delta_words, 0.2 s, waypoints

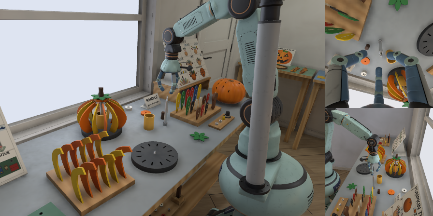R 60 368 1086, 1 100 0, -65 1 -76, 49, tips 0 -39 147, 25 15 147, -25 15 147. Base. Camera 564, 3 40 92, 100 -8 0

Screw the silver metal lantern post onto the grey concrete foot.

R left 7 down 10 near 3 tipaway 0 close 12t500512500i496498500m504498500 B500500500
